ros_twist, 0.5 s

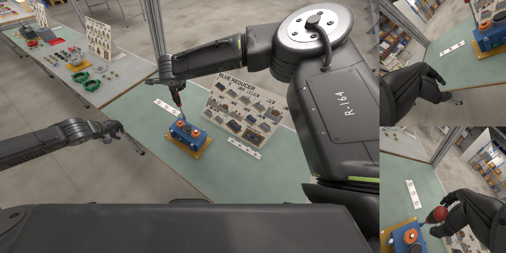R 560 64 1161, 0 0 -100, 100 -6 0, 56, tips 13 5 104, 20 74 106, 5 73 105, -8 34 56, -18 32 50. L 421 324 1042, 0 0 -100, -99 17 0, 10, tips 13 -24 105, 13 -56 106, 5 -37 62, -9 -34 55, -18 -33 50. Base. Head 0 56. Camera 125 2 1551, 56 0 -83, 0 -100 0

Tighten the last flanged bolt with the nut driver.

right_twist: {linear: {x: 0.001, y: -0.001, z: -0.018}, angular: {x: 0.00, y: 0.00, z: 0.00}}
right_gripper: {position: 0.054}
right_thumb: {thumb_x: 0.000, thumb_y: 0.005, thumb_z: 0.000}
right_index: {index_x: 0.000, index_y: 0.000, index_z: 0.000}
right_middle: {middle_x: 0.000, middle_y: -0.003, middle_z: 0.000}
right_ring: {ring_x: 0.000, ring_y: 0.000, ring_z: 0.000}
right_little: {little_x: 0.000, little_y: 0.000, little_z: 0.000}
left_twist: {linear: {x: 0.000, y: 0.000, z: 0.000}, angular: {x: 0.00, y: 0.00, z: 0.00}}
left_gripper: {position: 0.010}
left_thumb: {thumb_x: 0.000, thumb_y: 0.000, thumb_z: 0.000}
left_index: {index_x: 0.000, index_y: 0.000, index_z: 0.000}
left_middle: {middle_x: 0.000, middle_y: 0.000, middle_z: 0.000}
left_ring: {ring_x: 0.000, ring_y: 0.000, ring_z: 0.000}
left_little: {little_x: 0.000, little_y: 0.000, little_z: 0.000}
cmd_vel: {linear: {x: 0.000, y: 0.000}, angular: {z: 0.000}}
head: {pan: 0.00, tilt: 0.00}
